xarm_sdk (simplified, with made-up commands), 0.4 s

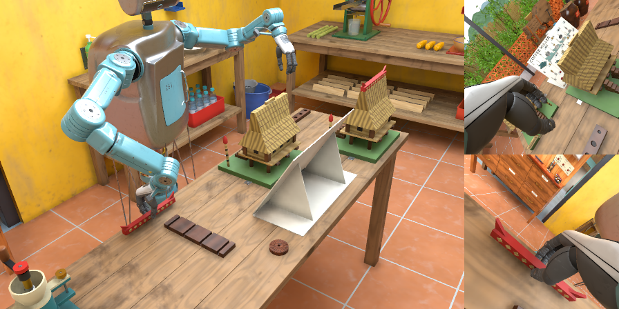R 200 -429 789, 0 0 -100, -92 38 0, 13, tips 15 32 124, 24 60 126, 6 61 125. L 529 263 1072, 0 0 -100, -75 66 0, 36, tips 15 -21 124, 23 -72 125, 6 -72 125. Base. Camera 820 -1407 1641, -27 82 -50, 96 28 -5
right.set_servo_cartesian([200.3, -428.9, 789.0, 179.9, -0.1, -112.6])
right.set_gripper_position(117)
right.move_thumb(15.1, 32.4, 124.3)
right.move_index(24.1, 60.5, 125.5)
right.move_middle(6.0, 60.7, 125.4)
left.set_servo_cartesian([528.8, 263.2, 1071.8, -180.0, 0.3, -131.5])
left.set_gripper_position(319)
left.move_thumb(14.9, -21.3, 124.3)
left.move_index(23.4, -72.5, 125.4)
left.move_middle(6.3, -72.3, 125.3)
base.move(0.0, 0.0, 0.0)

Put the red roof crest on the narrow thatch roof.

right.set_servo_cartesian([226.4, -393.1, 848.4, 180.0, -0.1, -127.5])
right.set_gripper_position(0)
right.move_thumb(16.3, 46.3, 120.1)
right.move_index(23.1, 54.5, 123.6)
right.move_middle(5.8, 55.9, 123.4)
left.set_servo_cartesian([528.5, 263.4, 1072.0, -180.0, 0.3, -131.5])
left.move_thumb(14.9, -21.4, 124.3)
left.move_index(23.2, -71.8, 125.4)
left.move_middle(6.3, -71.6, 125.3)
